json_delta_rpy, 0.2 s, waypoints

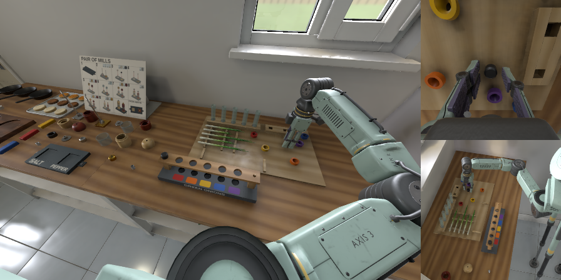R 769 -206 36, 0 0 -100, 100 0 0, 40. Base. Camera 235 20 501, 68 18 -71, 25 -97 0

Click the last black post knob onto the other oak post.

{"arm": {"position": {"x": 0.3, "y": 0.1, "z": -6.8}, "rotation": {"roll": 0.0, "pitch": -0.1, "yaw": -0.1}}, "base": {"forward": -0.2, "left": 0.0, "turn_left": 0.0}}
